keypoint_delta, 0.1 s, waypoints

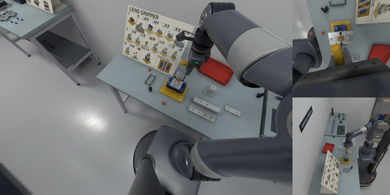R 197 403 337, 0 100 0, 29 0 96, 17. Base. Head 30 64. Camera 611, 0 90 44, 100 0 0

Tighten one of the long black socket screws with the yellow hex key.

R500500500496500521503500477 B500500500 E499500
